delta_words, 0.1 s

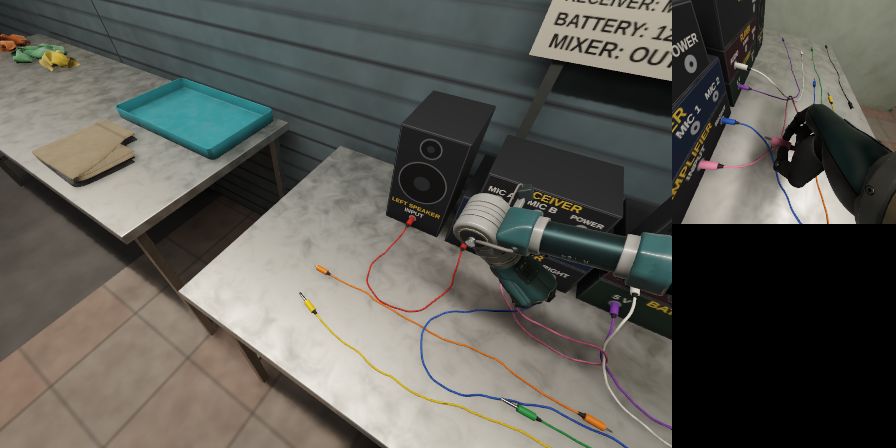R 369 538 313, 27 93 25, 68 0 -73, 2, tips 18 34 106, 18 57 108, 7 45 63, -10 43 55, -22 42 51. Base. Camera 653, 0 74 67, 100 0 0

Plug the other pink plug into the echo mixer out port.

R left 43 up 1 away 47 tipaway 3 ccw 4 tipright 3 close 2t501506497i501492495m500500501r499500500l501499501 B500500500
